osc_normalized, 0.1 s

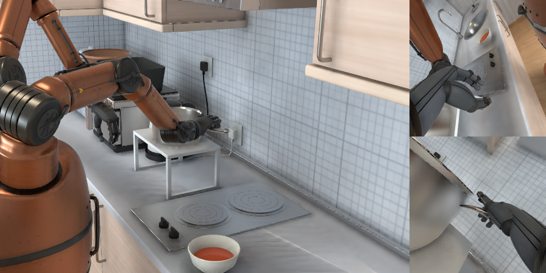R 678 195 201, 53 42 -73, 74 18 64, 0, tips 54 81 67, 19 67 88, 4 71 93, -11 66 89. L 334 220 228, 0 0 -100, -51 86 0, 24, tips 13 -21 104, 20 -58 105, 5 -57 105, -8 -34 55. Camera -174 -1294 776, 47 82 -32, 87 -49 1

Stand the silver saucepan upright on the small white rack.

[0.001, -0.007, 0.025, 0.000, 0.000, 0.000, 1.00, 0.000, 0.000, 0.000, 0.000, 0.000, 0.000, 0.000, 0.000, 0.000, 0.000, 0.000, 0.000, 0.000, 0.000, 0.000, 0.000, 0.000, 0.000, 0.40, 0.000, 0.000, 0.000, 0.000, 0.000, 0.000, 0.000, 0.000, 0.000, 0.000, 0.000, 0.000]
